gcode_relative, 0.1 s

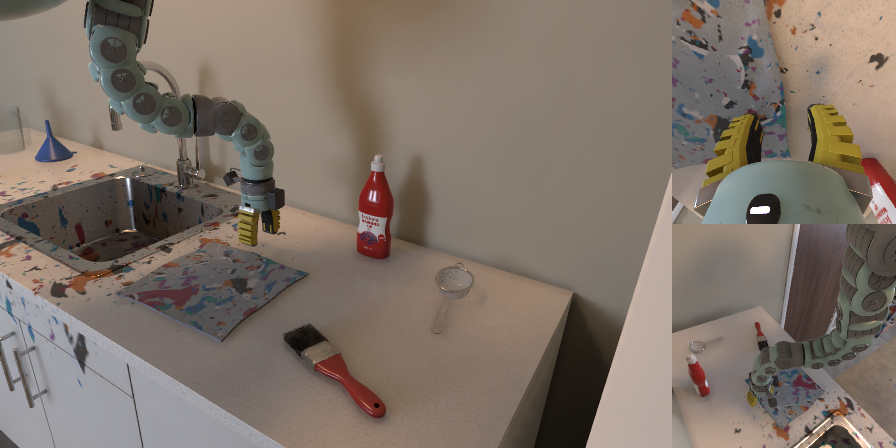R 383 -118 60, 0 0 -100, 100 7 0, 50. Camera -323 -785 520, 76 51 -41, 57 -82 2

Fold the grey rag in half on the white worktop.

G91 G1 X-1.1 Y0.0 Z-1.9 A0.0 B0.0 C0.0 S48.2
